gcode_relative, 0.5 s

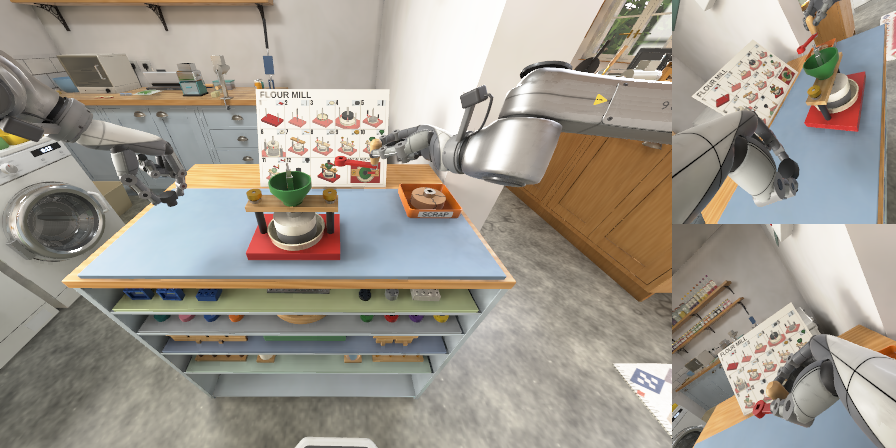R 602 -81 207, 30 89 -35, 95 -33 -1, 17, tips 15 31 134, 26 63 136, 7 64 135, -12 46 60. L 520 344 147, 0 0 -100, -76 65 0, 15, tips 15 -27 134, 17 -69 135, 7 -49 68, -11 -46 60. Camera 140 2 383, 77 1 -63, 2 -100 0

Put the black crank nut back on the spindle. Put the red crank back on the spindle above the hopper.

T1 G91 G1 X-14.1 Y25.1 Z43.7 A0.2 B-0.1 C10.2 S1.7
T2 G91 G1 X1.8 Y-21.5 Z38.4 A0.0 B0.1 C-0.9 S0.5
